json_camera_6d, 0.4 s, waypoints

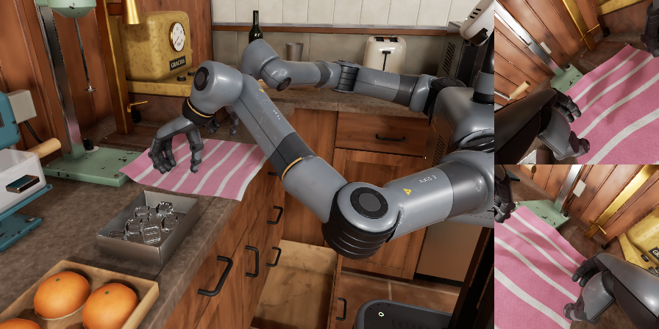R -68 -97 985, 2 89 45, -94 -13 31, 42, tips 17 17 124, 26 76 124, 6 76 124, -15 76 121. L -146 0 800, 2 90 44, 94 13 -31, 42, tips 17 -18 124, 26 -76 124, 6 -76 125, -15 -76 121. Camera 1301, -1 -90 -44
{"right": {"position": [-0.068, -0.097, 0.985], "rotation": [-0.334, 0.427, -0.840, -0.942, -0.130, 0.309], "gripper": 0.042, "thumb": [0.017, 0.017, 0.124], "index": [0.026, 0.076, 0.124], "middle": [0.006, 0.076, 0.124], "ring": [-0.015, 0.076, 0.121]}, "left": {"position": [-0.146, 0.000, 0.800], "rotation": [0.338, -0.423, 0.841, 0.941, 0.132, -0.312], "gripper": 0.042, "thumb": [0.017, -0.018, 0.124], "index": [0.026, -0.076, 0.124], "middle": [0.006, -0.076, 0.125], "ring": [-0.015, -0.076, 0.121]}}

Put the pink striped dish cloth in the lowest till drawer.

{"right": {"position": [-0.075, -0.095, 0.986], "rotation": [-0.328, 0.425, -0.843, -0.944, -0.124, 0.305], "gripper": 0.042, "thumb": [0.017, 0.017, 0.123], "index": [0.026, 0.075, 0.125], "middle": [0.006, 0.077, 0.124], "ring": [-0.016, 0.077, 0.121]}, "left": {"position": [-0.153, 0.000, 0.804], "rotation": [0.338, -0.422, 0.841, 0.941, 0.138, -0.309], "gripper": 0.042, "thumb": [0.017, -0.017, 0.124], "index": [0.026, -0.075, 0.125], "middle": [0.006, -0.076, 0.124], "ring": [-0.016, -0.077, 0.121]}}
